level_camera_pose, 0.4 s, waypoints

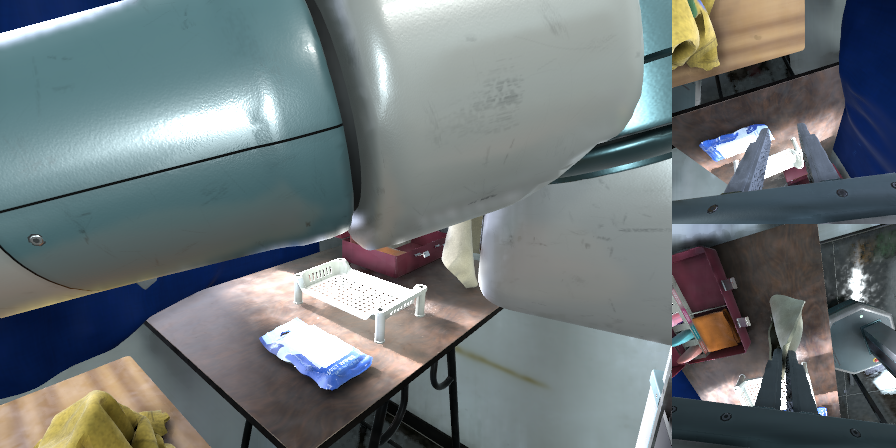R 352 161 1027, -19 98 -8, 40 0 -92, 7. L -310 246 594, 25 79 56, -69 -26 68, 39. Base. Camera 461, 0 27 96, 100 -1 0
R588540507481598492540500408007 L422561399525579556431474568039 B500500500

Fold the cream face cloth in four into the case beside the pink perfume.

R588528507481598492540500408008 L422549399
